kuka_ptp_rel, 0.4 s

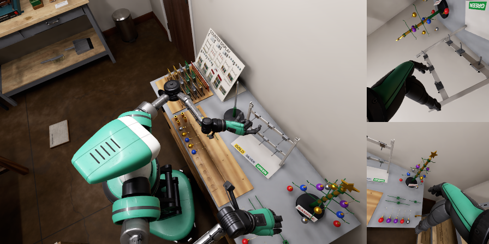R joints -2 128 36 95 114 -72 27, 506 -309 433, 0 0 -100, 100 0 0, 96, tips 15 -12 123, 21 106 124, 4 106 125, -13 107 122, -28 104 102. L joints 85 49 -73 120 9 -66 -10, 620 145 303, 83 52 -17, -53 85 1, 96, tips 16 11 123, 23 -102 125, 6 -100 126, -10 -40 66, -21 -39 59. Torso joints 223. Base. Camera 354 -392 1301, -5 51 -86, 98 -12 -13

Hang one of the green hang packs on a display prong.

L: PTP_REL {A1 -0.02, A2 -0.15, A3 0.10, A4 1.24, A5 -0.06, A6 -1.37, A7 0.13}
L: GRIP(88.9)
L: SET_thumb({thumb_x -1.0, thumb_y -8.0, thumb_z 0.7})
L: SET_index({index_x -0.2, index_y 8.8, index_z 0.5})
L: SET_middle({middle_x -0.2, middle_y 8.6, middle_z 0.2})
